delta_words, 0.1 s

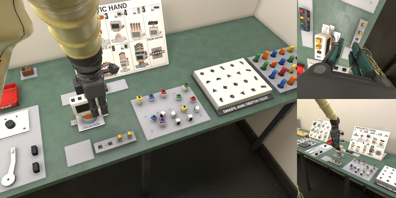R -147 589 433, 0 100 0, 36 0 -93, 26. Base. Camera 751, 2 78 62, 100 -2 0

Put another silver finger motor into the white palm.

R right 30 down 30 near 27 tipaway 0 B500500500
